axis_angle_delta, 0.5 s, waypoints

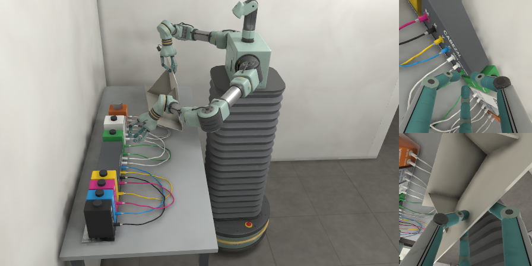R 414 -178 327, -11 13 -99, -99 -12 9, 29, tips 0 0 143, 31 14 146, -29 13 146. L 605 287 189, 64 0 -77, 77 0 64, 24, tips 0 20 147, 17 -10 146, -17 -10 147. Base. Camera 474 1721 1181, -11 -82 -56, -99 10 4

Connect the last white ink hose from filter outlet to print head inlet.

right position: -0.1 2.6 -5.4; rotation: -0.01 -0.03 1.00 10.4; gripper: 3.5; thumb: 0.0 1.6 -1.2; index: 0.0 -1.1 -0.2; middle: 0.0 -1.1 -0.2
left position: 0.0 0.1 0.0; rotation: -0.83 -0.46 -0.31 0.1; thumb: 0.0 0.0 0.0; index: 0.0 0.0 0.0; middle: 0.0 0.0 0.0
base: 0.0 0.0 0.0
